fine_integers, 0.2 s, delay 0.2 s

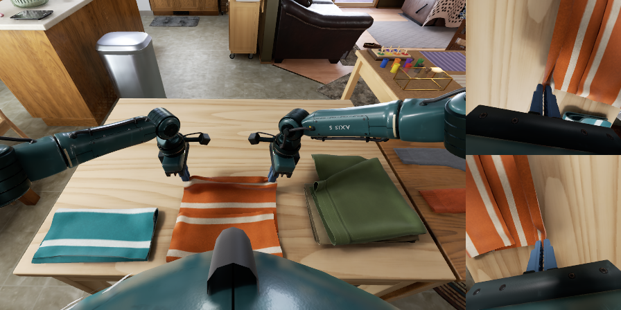R 513 -119 872, 0 13 -99, 100 -1 0, 4. L 515 145 872, 0 -9 -100, -100 1 0, 4. Base. Head 0 48. Camera 108 0 1420, 67 0 -74, 0 -100 0
51262,-11897,87217,-21613,-21424,-1411,415,51549,14454,87221,21697,-21831,1046,441,0,0,0,7,8372

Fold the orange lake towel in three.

48353,-11854,90355,-21593,-21417,-1354,567,48576,14419,90415,21681,-21808,1007,546,-2,23,0,19,8365
